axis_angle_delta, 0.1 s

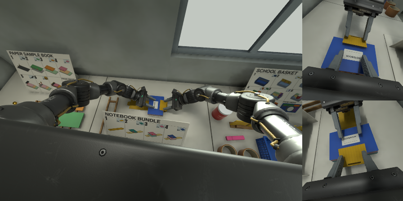R 505 -33 42, -3 71 -70, 100 4 0, 51. L 505 53 40, 1 -83 -56, -100 -2 0, 50. Base. Head 9 62. Camera 113 9 822, 47 7 -88, 15 -99 0

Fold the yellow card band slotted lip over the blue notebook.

right position: 0.0 1.0 0.2; rotation: -0.46 0.89 0.01 0.1
left position: 0.0 0.1 -0.3; rotation: 0.95 0.31 0.07 0.4
base: 0.0 0.0 0.0
